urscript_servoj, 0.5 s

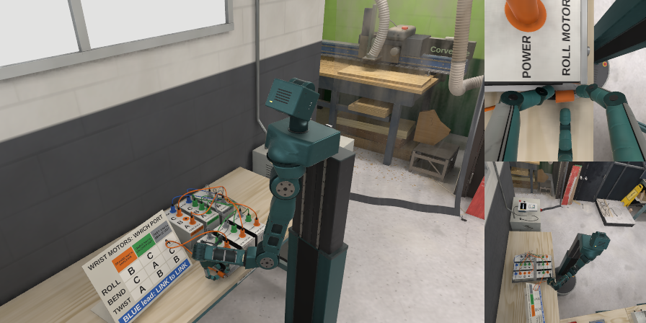R joints 45 4 92 -47 -92 -130, 194 -272 32, -40 10 -91, 30 95 -2, 40, tips 0 -29 152, 24 14 153, -24 14 152. Torso joints 773. Base. Camera 852 757 1252, -54 -69 -48, -78 62 -2
servoj([0.7887, 0.0653, 1.6065, -0.8168, -1.6093, -2.2703])
rq_move(187)
set_thumb([0.000, -0.029, 0.152])
set_index([0.024, 0.014, 0.153])
set_middle([-0.024, 0.014, 0.152])
set_torso([0.773])
set_base([0.000, 0.000, 0.0000])

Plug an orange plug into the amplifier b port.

servoj([0.7712, 0.0197, 1.6380, -0.8389, -1.5640, -2.1913])
rq_move(186)
set_base([0.000, 0.000, 0.0005])
